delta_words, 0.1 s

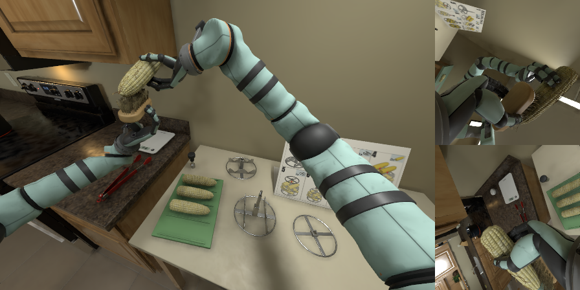R -181 67 414, -98 -19 3, -17 93 32, 33, tips 13 15 104, 18 61 105, 3 62 105. L -191 141 336, 13 -98 -15, -99 -13 2, 38, tips 12 -12 104, 17 -62 105, 4 -63 105. Base. Camera 1446, 0 60 80, 100 -1 0

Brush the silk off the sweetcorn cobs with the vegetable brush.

R down 1 away 1 tipaway 0 close 15t501540484i499473489m501485495 L left 2 up 4 away 18 tipleft 2 close 15t504470491i501520495m499510497 B500500500
